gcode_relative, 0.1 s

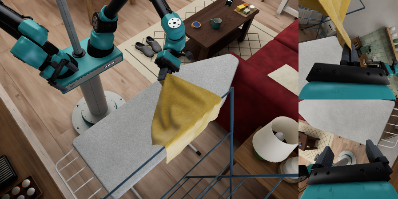R 484 -228 1232, 51 44 -74, 50 -85 -16, 89. L 741 63 1258, 52 -82 -25, -54 -54 65, 2. Camera 1168 -358 2008, -43 35 -83, 63 78 0

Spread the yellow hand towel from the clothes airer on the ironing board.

T1 G91 G1 X0.6 Y7.4 Z-12.1 A1.4 B-3.0 C1.9 S87.8
T2 G91 G1 X-10.8 Y-6.5 Z14.9 A-2.0 B4.5 C1.1 S0.4
